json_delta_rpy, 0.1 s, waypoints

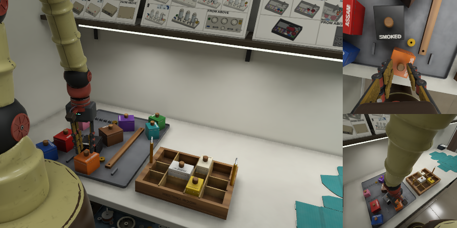R 342 253 963, 0 -1 -100, 64 -76 1, 34. Base. Camera -55 -549 1545, 65 61 -45, 71 -70 6

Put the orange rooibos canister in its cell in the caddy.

{"arm": {"position": {"x": 1.4, "y": 1.1, "z": -12.8}, "rotation": {"roll": 1.0, "pitch": 0.0, "yaw": 0.6}}, "base": {"forward": 0.1, "left": 0.0, "turn_left": 0.0}}
